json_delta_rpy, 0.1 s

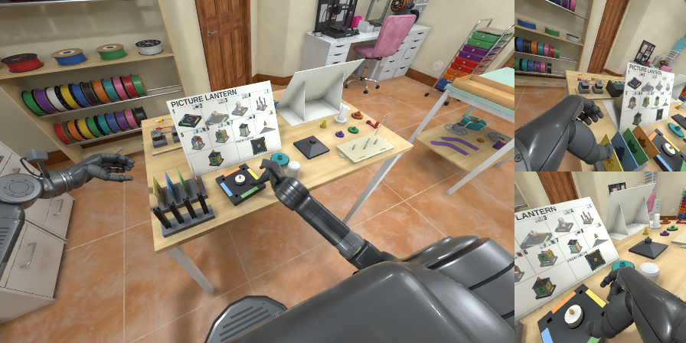R 489 -206 933, 58 48 -66, 65 -76 2, 47, tips 15 4 124, 15 89 125, 6 44 74, -10 40 66, -22 40 59. L 582 188 1029, -3 -82 -57, -100 4 0, 50, tips 15 -14 124, 21 -79 126, 4 -79 125, -12 -80 122, -28 -82 109. Base. Head -23 48. Camera 65 -28 1466, 61 -26 -75, -38 -92 0

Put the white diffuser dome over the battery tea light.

{"right": {"position": {"x": -4.4, "y": -21.5, "z": 3.8}, "rotation": {"roll": 0.7, "pitch": -0.8, "yaw": -1.9}, "grip": 0.50}, "left": {"position": {"x": 0.1, "y": -0.4, "z": 0.0}}}
